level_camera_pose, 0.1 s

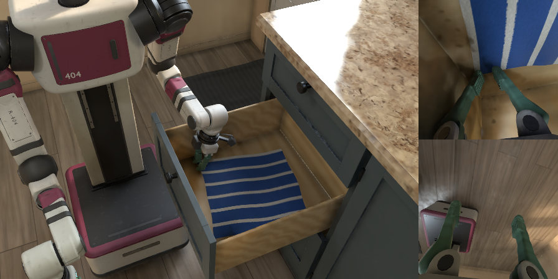R -327 972 348, 0 100 0, -92 0 -39, 100. L -21 1051 834, -23 97 -9, 36 0 -93, 18. Camera 1506, 1 74 67, 100 -1 0
R418743337500600500408500461100 L495763459477597491536500407018

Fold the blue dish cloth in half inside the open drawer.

L496763457477597491536500407009
